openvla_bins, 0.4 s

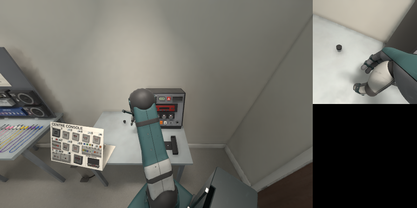R -205 164 919, -33 85 40, 18 -36 91, 40, tips 15 20 124, 21 74 125, 4 75 125. Base. Head -50 36. Camera 808, 0 -81 -58

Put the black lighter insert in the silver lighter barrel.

77 121 160 140 83 57 106 128 128 128 128 128 128 128 128 128 128 128 128 128 128
